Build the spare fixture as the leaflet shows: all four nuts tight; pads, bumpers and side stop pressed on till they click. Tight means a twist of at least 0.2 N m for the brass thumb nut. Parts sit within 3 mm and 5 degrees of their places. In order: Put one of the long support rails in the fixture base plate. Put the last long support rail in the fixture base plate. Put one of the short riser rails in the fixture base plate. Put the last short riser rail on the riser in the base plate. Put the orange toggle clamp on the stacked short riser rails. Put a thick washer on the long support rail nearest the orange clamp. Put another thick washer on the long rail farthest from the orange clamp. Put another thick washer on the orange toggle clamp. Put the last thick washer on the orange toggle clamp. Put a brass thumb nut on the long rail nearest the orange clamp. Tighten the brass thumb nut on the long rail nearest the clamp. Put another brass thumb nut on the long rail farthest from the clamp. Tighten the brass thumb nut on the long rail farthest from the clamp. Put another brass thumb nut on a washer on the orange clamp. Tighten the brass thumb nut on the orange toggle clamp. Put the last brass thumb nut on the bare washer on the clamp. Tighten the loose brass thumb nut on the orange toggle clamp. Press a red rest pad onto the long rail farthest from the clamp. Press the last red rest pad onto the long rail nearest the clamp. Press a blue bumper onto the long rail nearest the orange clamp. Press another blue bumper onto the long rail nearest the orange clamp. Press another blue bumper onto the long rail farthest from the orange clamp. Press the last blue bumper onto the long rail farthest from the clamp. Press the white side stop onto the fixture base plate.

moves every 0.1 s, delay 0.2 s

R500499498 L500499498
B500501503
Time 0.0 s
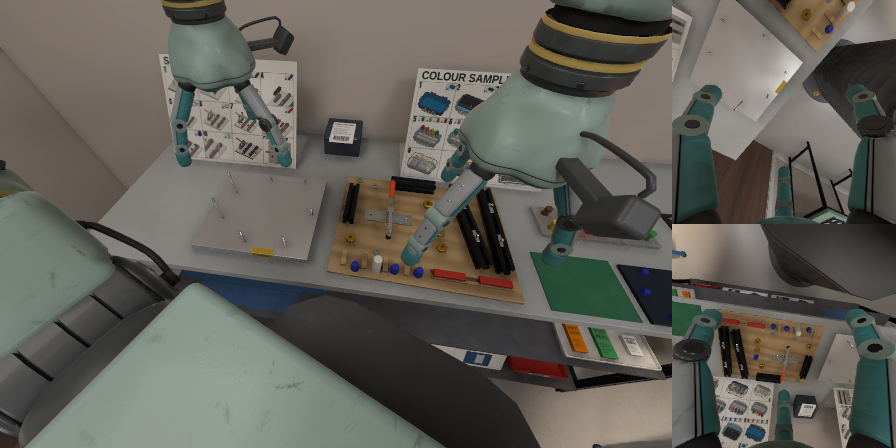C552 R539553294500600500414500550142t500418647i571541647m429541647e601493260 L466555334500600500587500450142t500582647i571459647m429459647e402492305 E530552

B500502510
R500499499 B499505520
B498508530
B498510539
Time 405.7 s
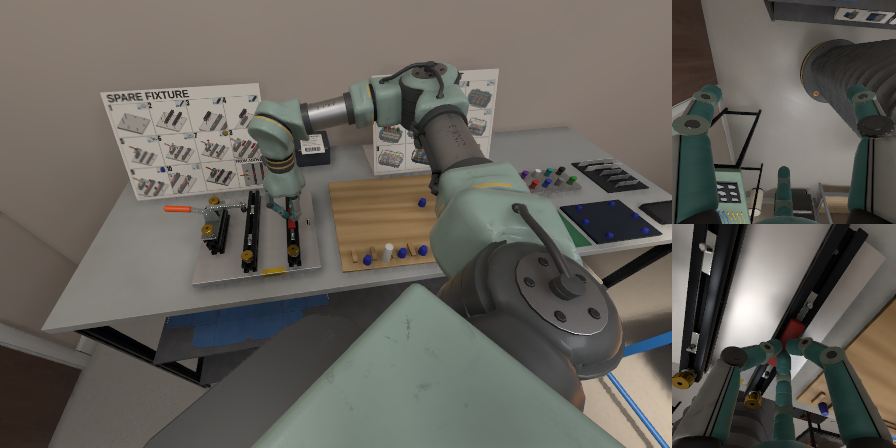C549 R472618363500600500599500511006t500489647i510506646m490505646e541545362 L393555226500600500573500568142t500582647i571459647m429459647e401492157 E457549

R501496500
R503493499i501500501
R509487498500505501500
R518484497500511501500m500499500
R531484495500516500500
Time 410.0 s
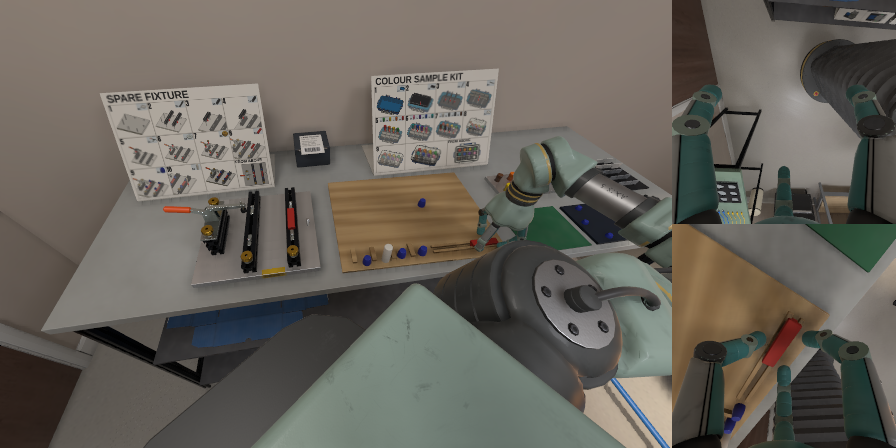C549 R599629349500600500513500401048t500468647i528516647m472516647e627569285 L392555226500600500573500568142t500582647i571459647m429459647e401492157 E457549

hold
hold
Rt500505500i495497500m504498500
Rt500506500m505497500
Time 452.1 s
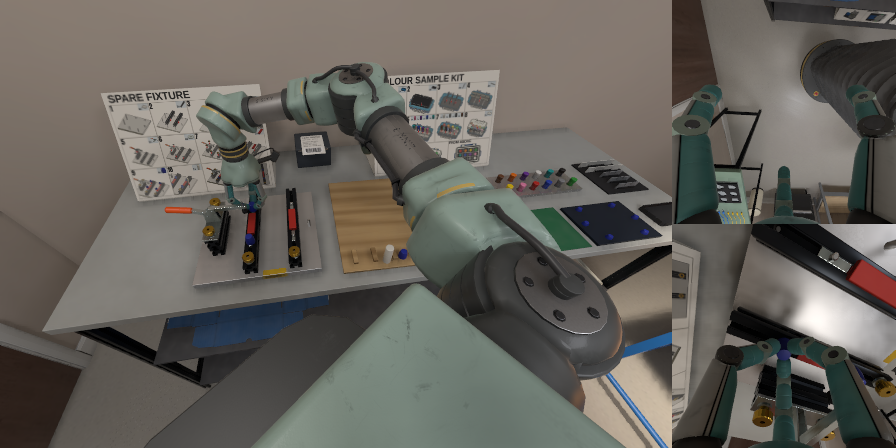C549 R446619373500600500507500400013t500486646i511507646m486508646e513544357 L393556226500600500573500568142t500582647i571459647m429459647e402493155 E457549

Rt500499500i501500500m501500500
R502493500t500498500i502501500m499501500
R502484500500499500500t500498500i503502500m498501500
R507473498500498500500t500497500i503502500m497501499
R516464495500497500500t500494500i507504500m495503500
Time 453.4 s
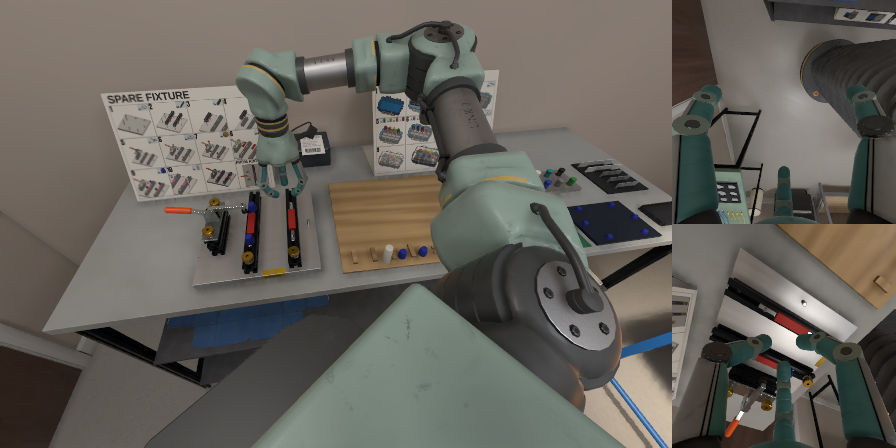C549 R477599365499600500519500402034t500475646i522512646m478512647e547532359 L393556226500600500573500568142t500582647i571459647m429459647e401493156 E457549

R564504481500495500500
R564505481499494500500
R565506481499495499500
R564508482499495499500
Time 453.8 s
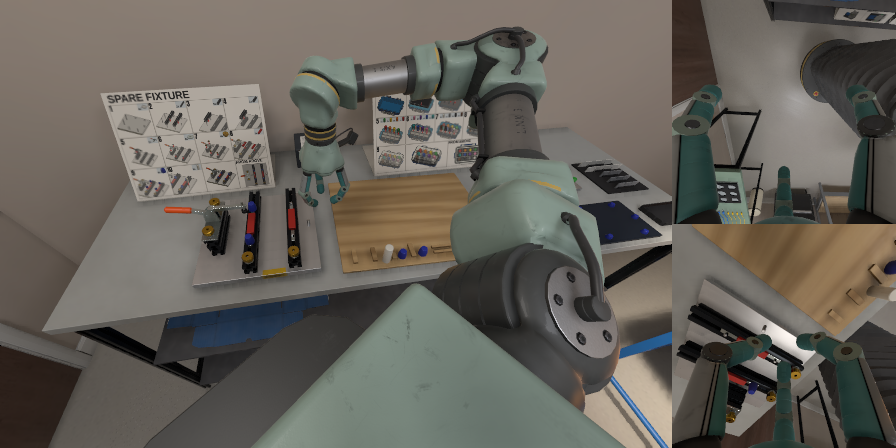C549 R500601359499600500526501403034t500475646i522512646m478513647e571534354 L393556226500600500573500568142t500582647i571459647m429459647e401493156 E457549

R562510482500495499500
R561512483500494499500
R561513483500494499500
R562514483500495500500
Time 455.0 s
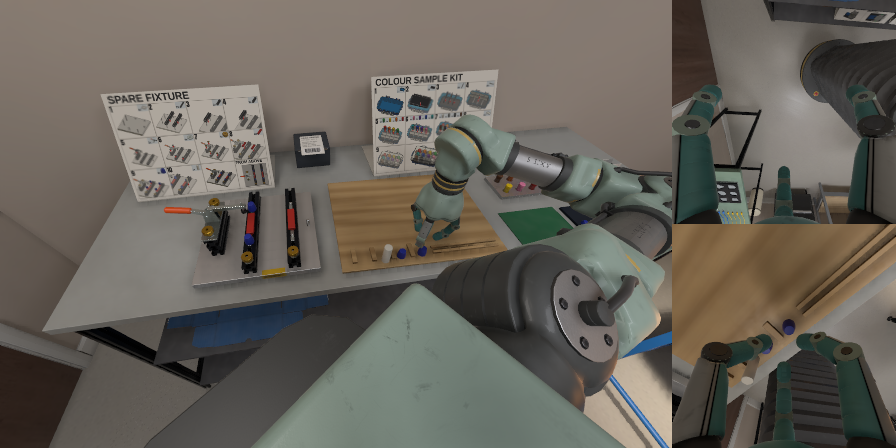C549 R556617344500600500543500410034t500475646i522512646m478513647e619566312 L393556226500600500573500568142t500582647i571459647m429459647e401493157 E457549

hold
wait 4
R499498498
hold
hold
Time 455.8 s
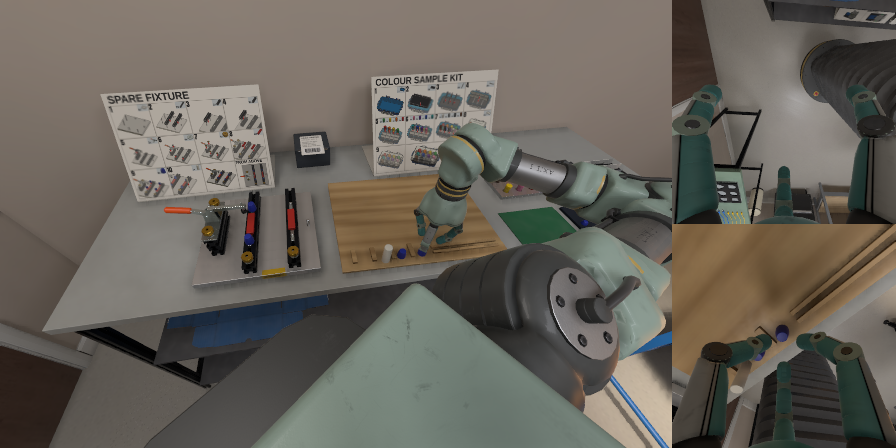C549 R558619344500600500544500410034t500475646i522512646m478513647e619566311 L393556226500600500573500568142t500582647i571459647m429459647e401493156 E457549

hold
R500505499500498501500
R499511500500496501500
R500517500500495500500
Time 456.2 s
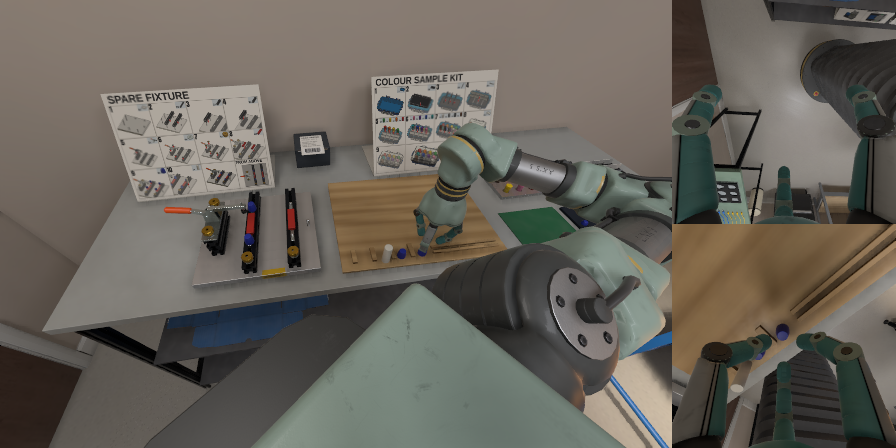C549 R557619343500600500545500411034t500475646i522512646m478513647e619566311 L393556226500600500573500568142t500582647i571459647m429459647e401493156 E457549

R500518500
R500517500501498500500
R500513499
R500509499
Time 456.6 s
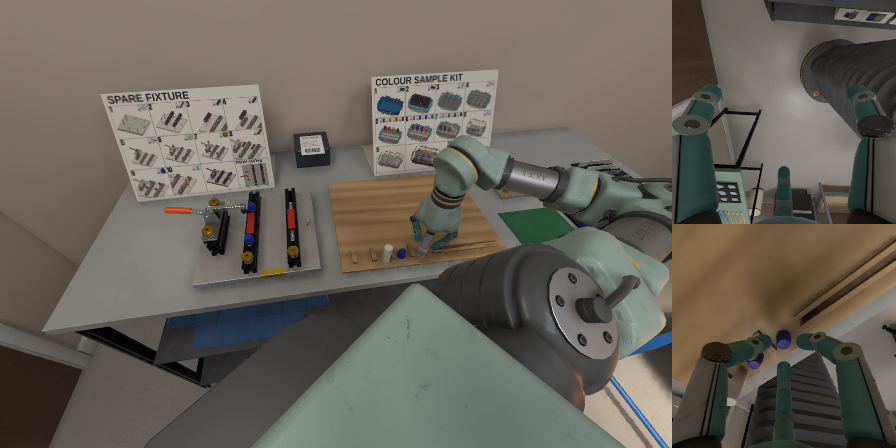C549 R557626344500600500549500413034t500475646i522512646m478513647e619567311 L393556226500600500573500568142t500582647i571459647m429459647e401493156 E457549

R500505499e500495502
Re500495502
hold
hold
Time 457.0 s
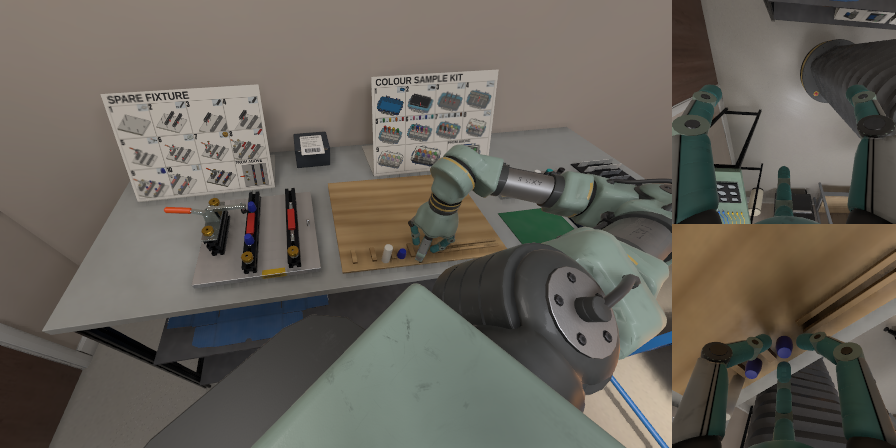C549 R557629344500600500550500413034t500475646i522512646m478513647e619567311 L393556226500600500573500568142t500582647i571459647m429459647e401493156 E457549

Rt500503500i497498500m504498500
Rt500504500i496498500
Rt500504500i496498500m504498500
Rt500504500i496498500m504497500
Rt500504500i496498500m504497500
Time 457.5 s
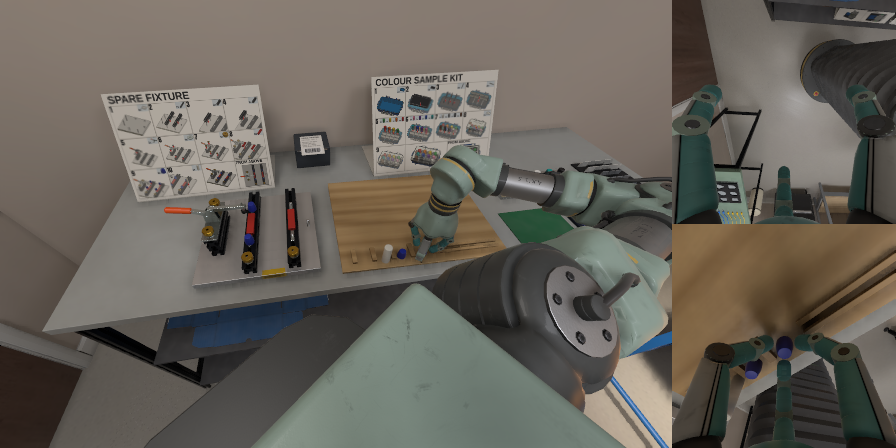C549 R557629344500600500549500413027t500479646i519510646m482511647e619566311 L393556226500600500573500568142t500582647i571459647m429459647e401493156 E457549

Rt500504500i496498500m504497500
Rt500504500i496498500m505498500
Rt500504500i496498500m505498500
Rt500501500i499499499m502499499
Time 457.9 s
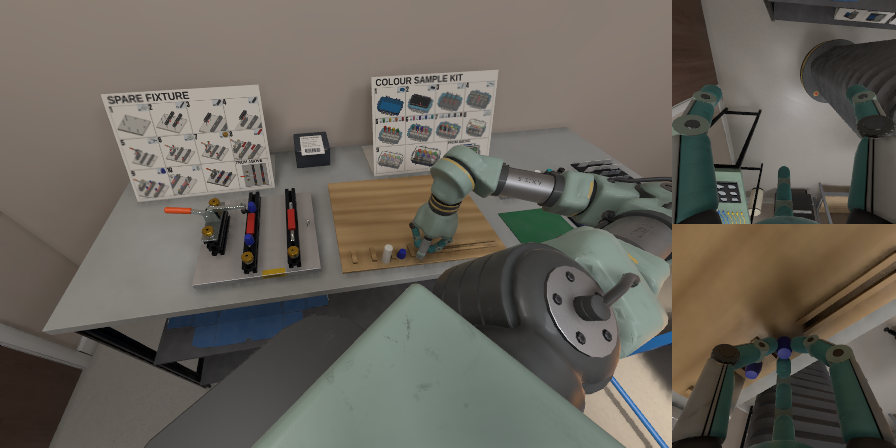C549 R557629344500600500549500413018t500483646i515509647m485508647e619566311 L393556226500600500573500568142t500582647i571459647m429459647e401493156 E457549

Rt500505497i492495495m508495495
Rt500511494i485491491m515491490
R500497499t500514492i481490489m519489488
R500494499i482490489m518490489
R500488499i483490490
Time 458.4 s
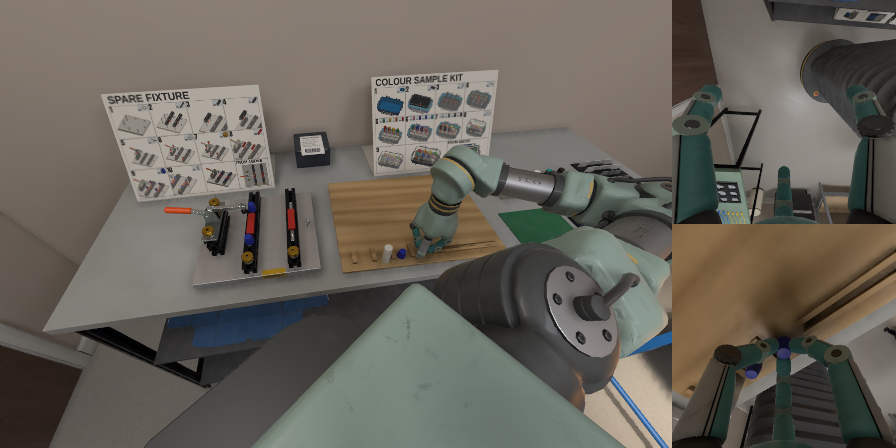C549 R557629344500600500550500413014t500485646i513507646m487507646e619566311 L393556226500600500573500568142t500582647i571459647m429459647e401493156 E457549

R501484499i484490490m518491489
R500481499
R500480499
R500482499
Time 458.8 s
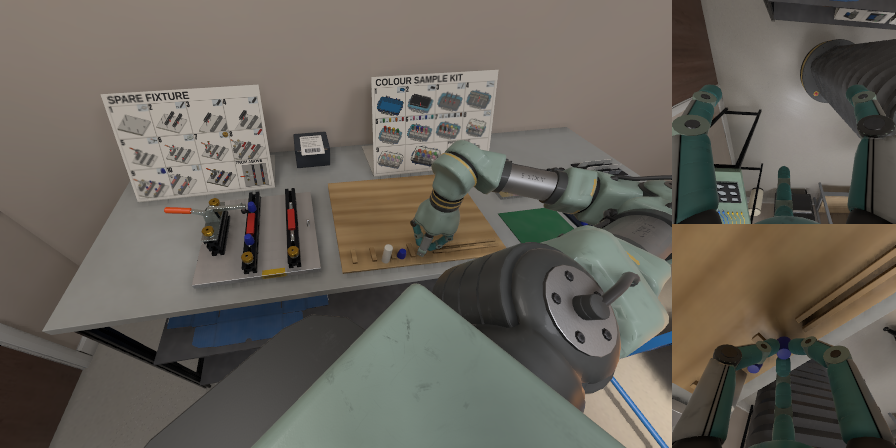C549 R557626344500600500549500413013t500486645i512508646m487506646e620565311 L393556226500600500573500568142t500582647i571459647m429459647e401493156 E457549

R500486499
hold
hold
hold
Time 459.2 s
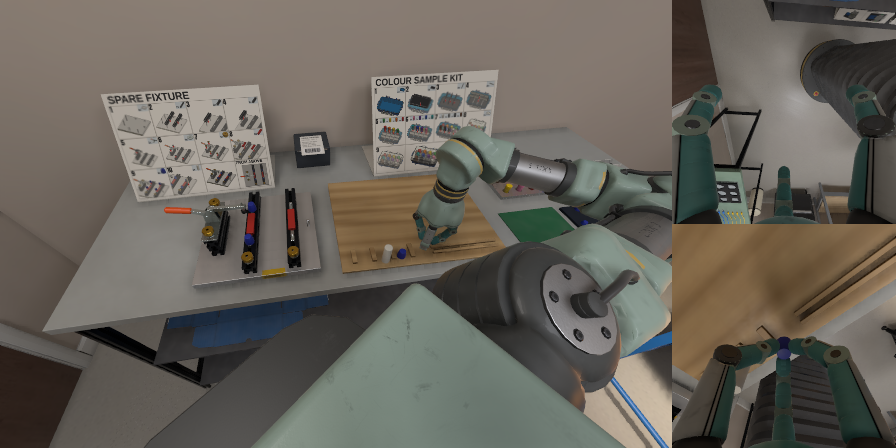C549 R557619344500600500549500413013t500486645i512508646m487506646e620563311 L393556226500600500573500568142t500582647i571459647m429459647e401493156 E457549

R495492499500498500500
R488486500500496500500
R476483501500494500500e486493527
R465484502500494500500
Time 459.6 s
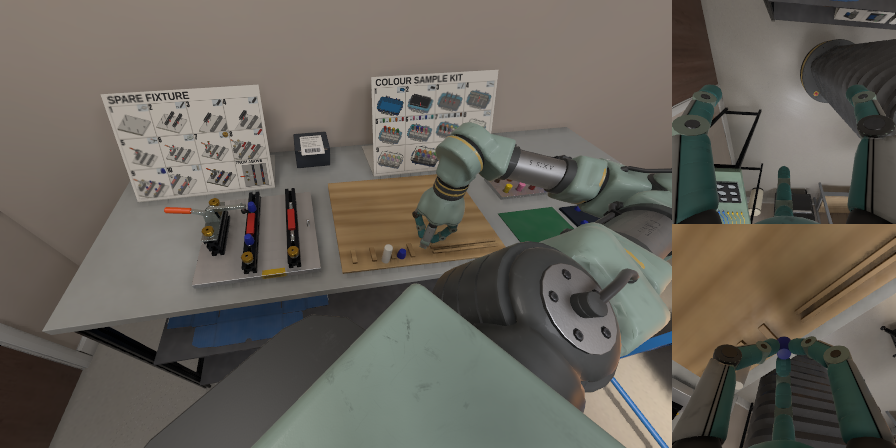C549 R555617344500600500551500414013t500486645i512508646m487506646e618562314 L393556226500600500573500568142t500582647i571459647m429459647e401493156 E457549

R454486503500493500500
R447488503500492500500
R442491502500491500500t500512494i484489490
R441493502500491500500
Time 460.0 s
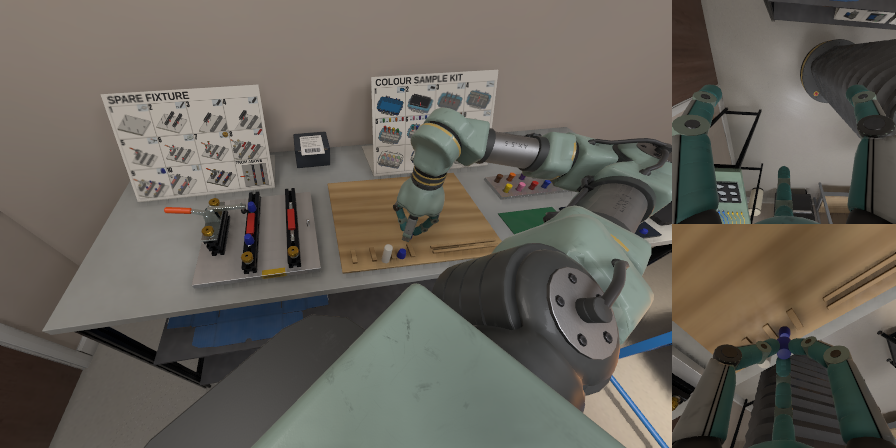C549 R540612345500600500559500419013t500486645i512508646m487506646e608556330 L393556226500600500573500568142t500582647i571459647m429459647e401493156 E457549

R440494502499492501500
R440495502499492501500
R440496502500492501500
R441498502500491501500e436479530
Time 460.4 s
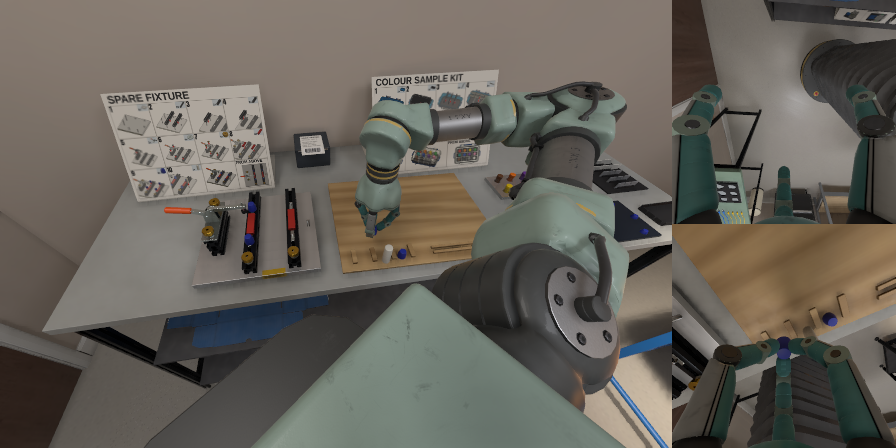C549 R518610346501600499567499426013t500486645i512507646m488506646e588544347 L393556226500600500573500568142t500582647i571459647m429459647e401493156 E457549

R441499503500491501500e436481524
R441500503500492501500e437488520
R445502502500492501500e442494515
R451502501500493501500e446496510
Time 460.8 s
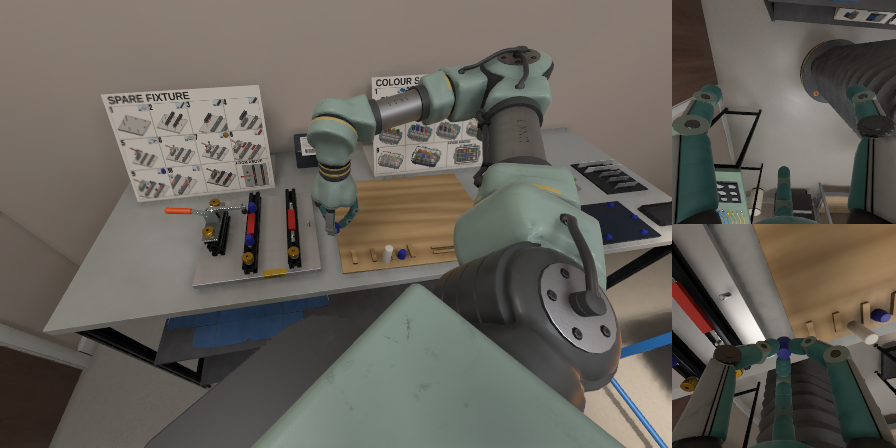C549 R499610347501600499574499433013t500486645i512507646m488506646e570538355 L393556226500600500573500568142t500582647i571459647m429459647e401493156 E457549

R460504501501493501500
R467504501501494501500
R476504501500495501500
R484504501500496500500
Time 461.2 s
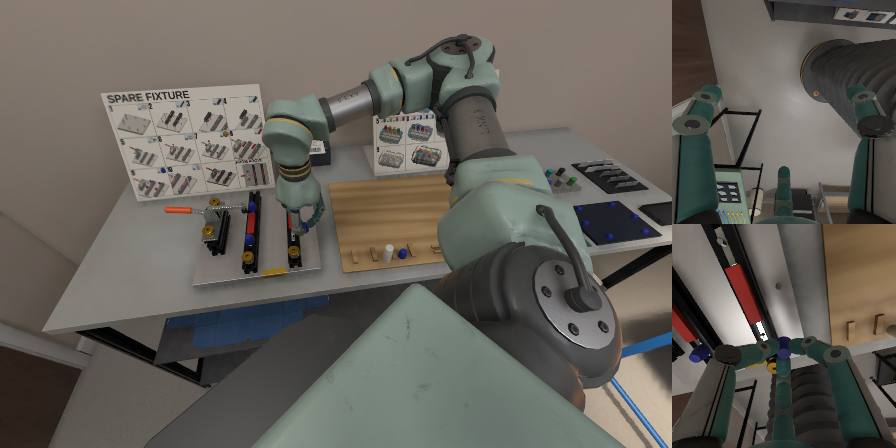C549 R480612348500600500581499441013t500486645i512507646m488506646e547536360 L393556226500600500573500568142t500582647i571459647m429459647e402493156 E457549

R492503501500497500500
R497501500
Ri485488490m518492489
hold
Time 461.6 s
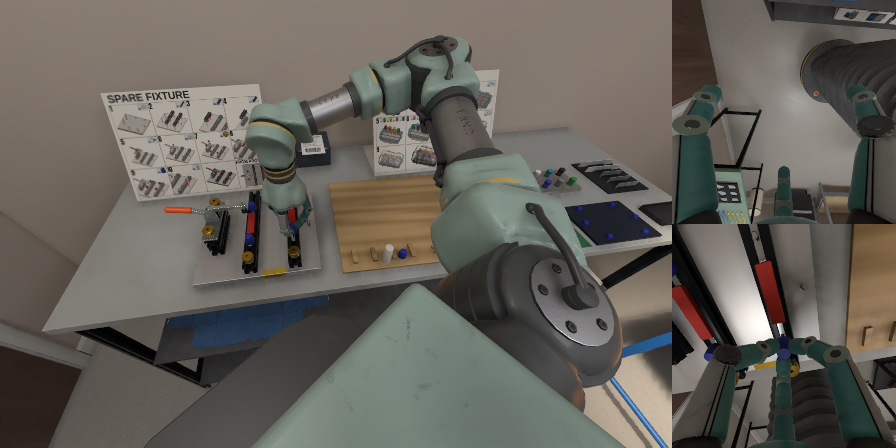C549 R475613349501600500583499444013t500486645i512507646m488506646e542536360 L393555226500600500573500568142t500582647i571459647m429459647e402493156 E457549

hold
Rt500511495i487491492m515493492
Rt500508496i489492494m512494494
R502499500
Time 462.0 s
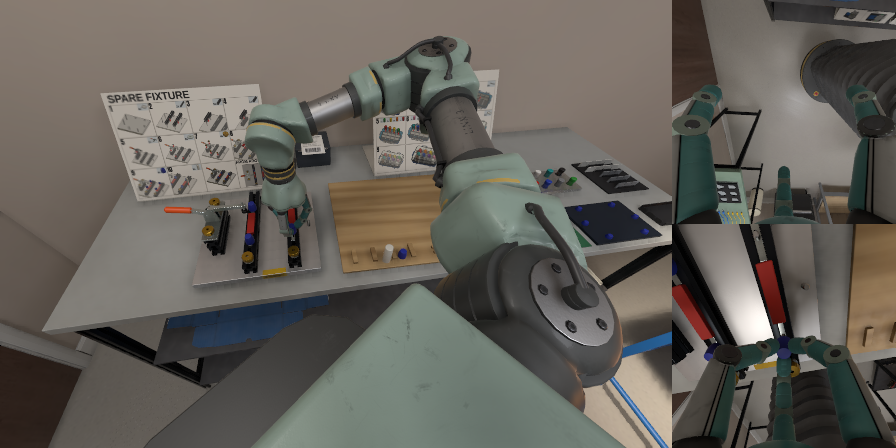C549 R475613349500600500583499444013t500485646i513507646m488507646e542536361 L393555226500600500573500568142t500582647i571459647m429459647e402493156 E457549

hold
Rt500509496
hold
hold
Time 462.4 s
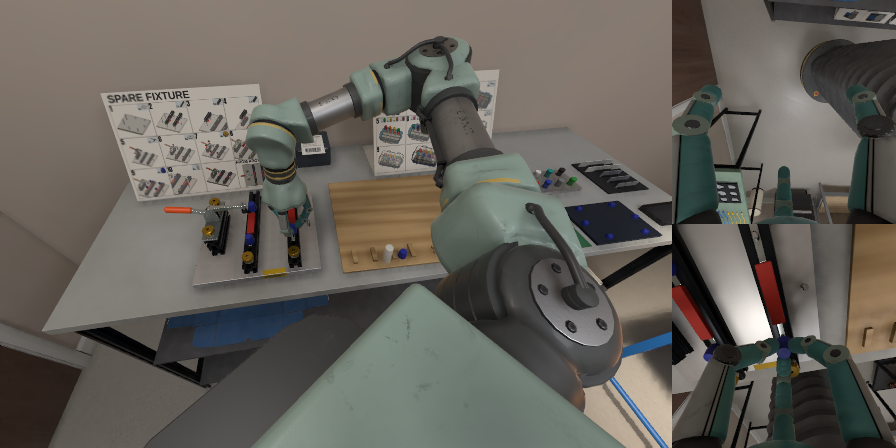C549 R475613349500600500583499444013t500485646i513507646m488507646e543536361 L393555226500600500573500568142t500582647i571459647m429459647e402493156 E457549

R500500500
R500502501
R500505501
R500507500
R500507499
R501506499
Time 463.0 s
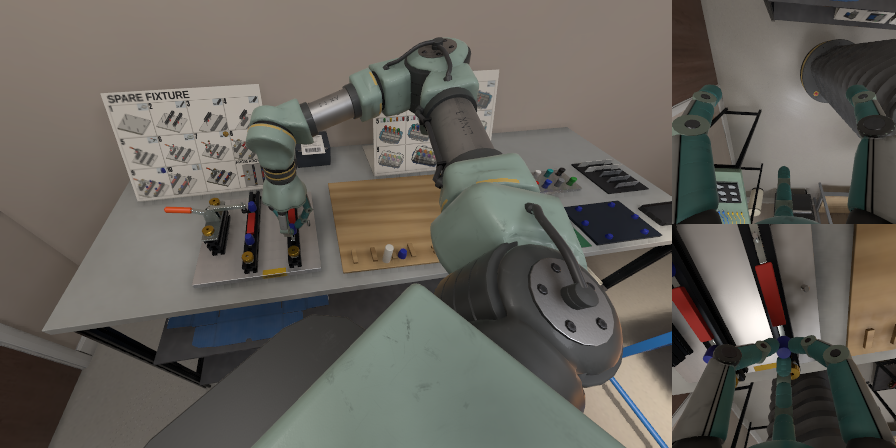C549 R475615349500600500583499444013t500485646i513507646m488507646e542537361 L393555226500600500573500568142t500582647i571459647m429459647e402493156 E457549

hold
hold
hold
R501503500
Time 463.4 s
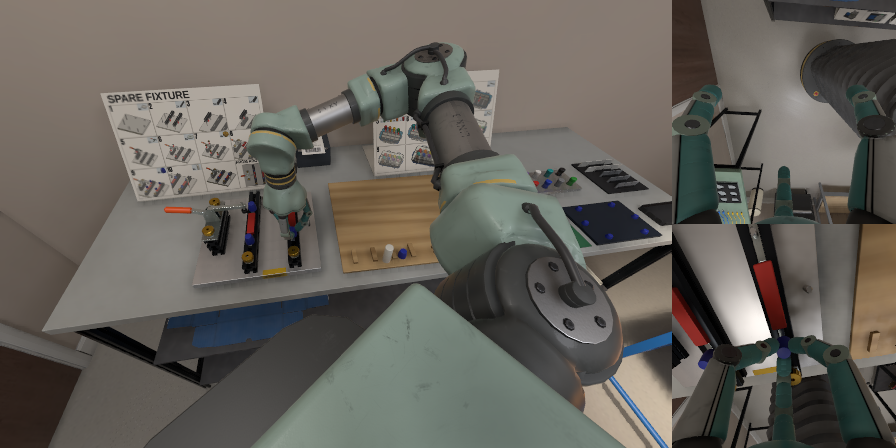C549 R475617349500600500583499444013t500485646i513507646m488507646e542538361 L393555226500600500573500568142t500582647i571459647m429459647e402493156 E457549

R501506500
R501507500
R501506500
Rt500511495i487492492m513492492
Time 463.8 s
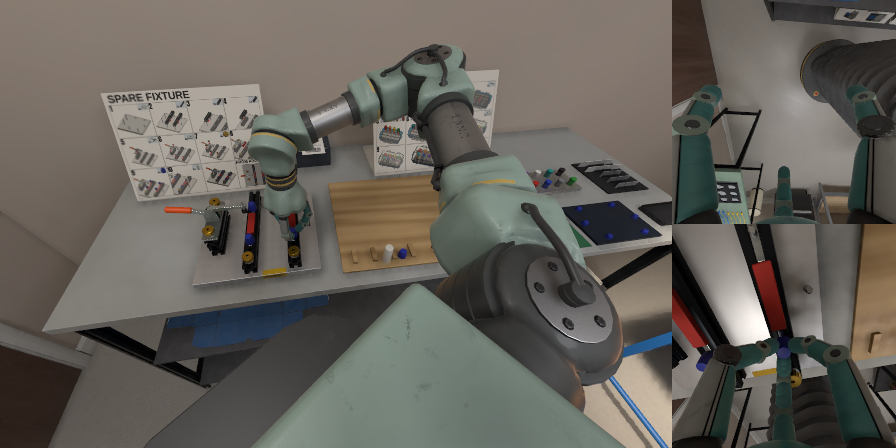C549 R475618349500600500583499444013t500485646i513507646m488507646e542539361 L393555226500600500573500568142t500582647i571459647m429459647e402493156 E457549

Rt500512494i485491491m515491491
R501504501t500513493i483490490m516490490
hold
hold
R501502500
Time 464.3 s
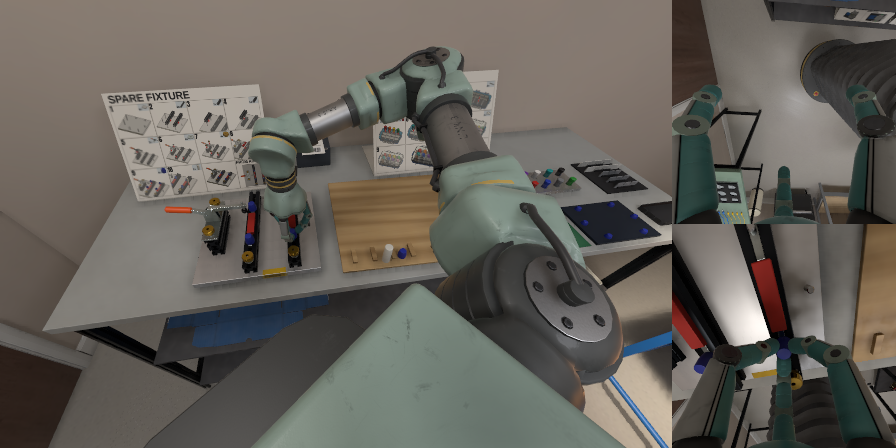C549 R475619349500600500583500444013t500486645i513507646m488507646e541540362 L393556226500600500573500568142t500582647i571459647m429459647e401493156 E457549

R501500500
R501498500
R501497501
R501496500
hold
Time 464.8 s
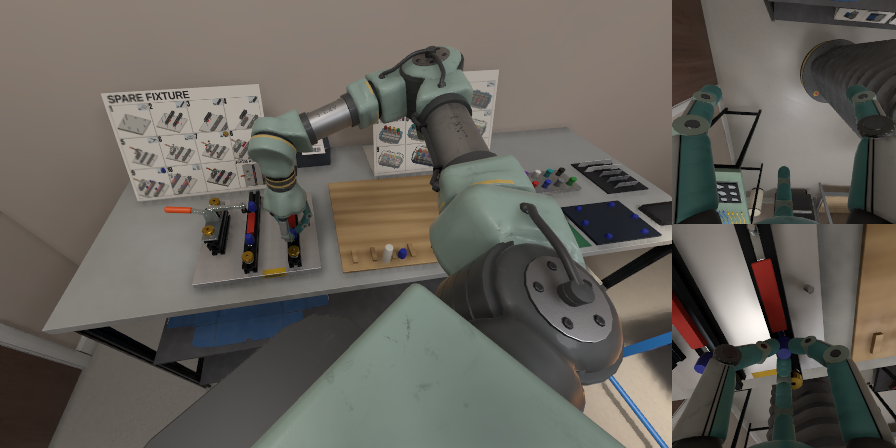C549 R475619349501600499583499444013t500486645i513507646m488507646e541539361 L393556226500600500573500568142t500582647i571459647m429459647e401493156 E457549

R501497500501500501500
hold
hold
Rt500510495i487492492m513492492
Rt500503499i496497498m504497498
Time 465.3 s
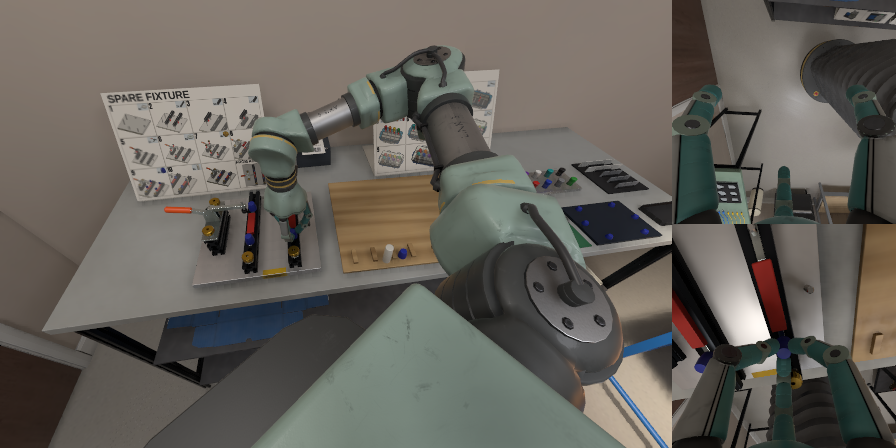C549 R475618349500600500583500444013t500485645i513507646m488507646e542539361 L393555226500600500573500568142t500582647i571459647m429459647e402493156 E457549

R503489500500502500500t500499500i501500500m499500500
R508480499500503500500t500498500i502501500m498501500
R520474497500506500500t500497500i503502500m498501500
R533474495500508500500m497502500
R546478494500511500500t500493500i507504500m493505500
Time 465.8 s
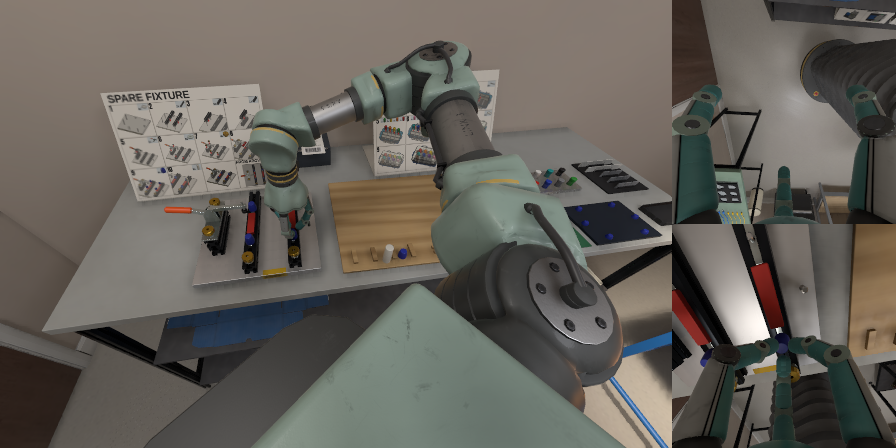C549 R478613349500600500581500441017t500483646i514508646m486507646e546537360 L393556226500600500573500568142t500582647i571459647m429459647e402493156 E457549

R555484494500512500500
R561490493499512500500t500495501i505503501
R563495493499512499500
R564500493500512499500
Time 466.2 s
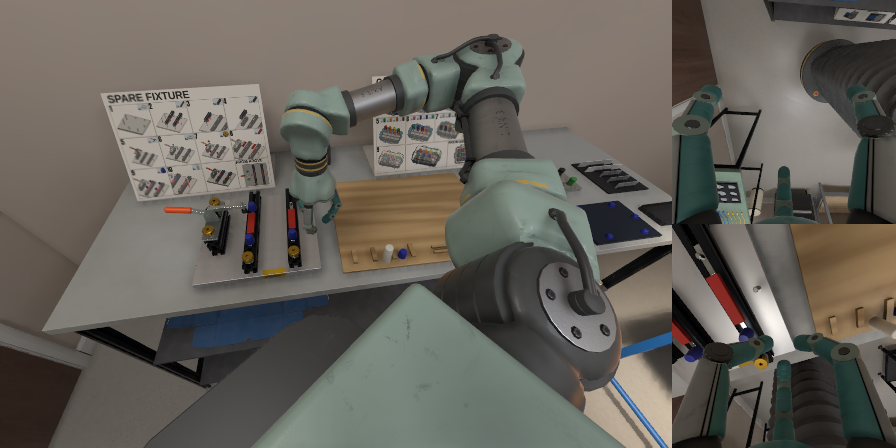C549 R493607347499600500573501432030t500477646i520511646m480512646e559535358 L393555226500600500573500568142t500582647i571459647m429459647e402493156 E457549

R563503493500512499500i500501500m499500500
R562507492500512499500
R560510492500512499500
R555513493500511499500
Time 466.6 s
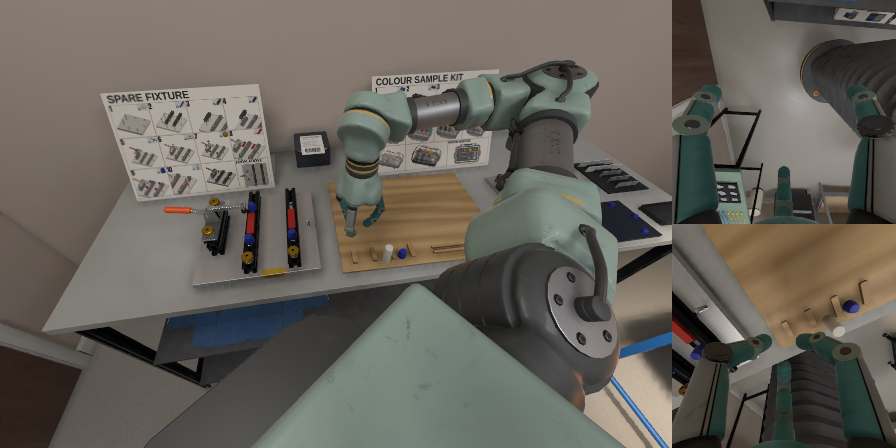C549 R516607345499600500562500421033t500475647i521512647m479512646e584541350 L393555226500600500573500568142t500582647i571459647m429459647e401493156 E457549

R550514494500510500500
R541515494500509499500
R532516495500508499500
R521515497500506499500e516514480
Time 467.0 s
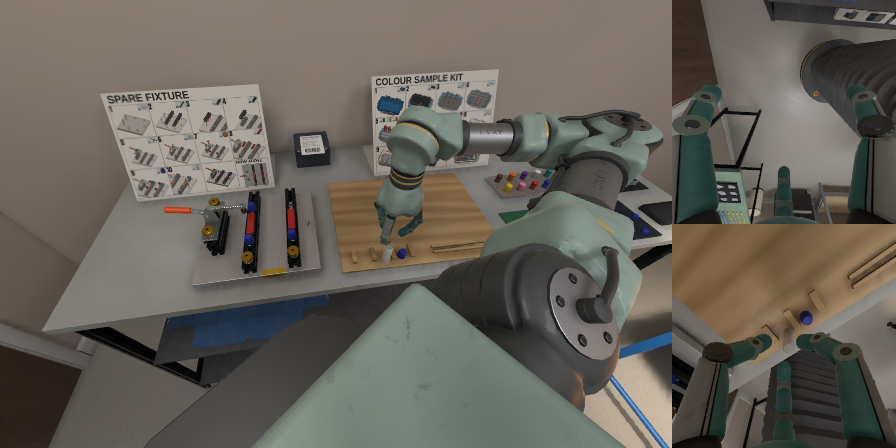C549 R538613343499600500549500413034t500475647i521512647m478512646e607555331 L393555226500600500573500568142t500582647i571459647m429459647e401493156 E457549

R513513498500505500500
R506508498
hold
hold
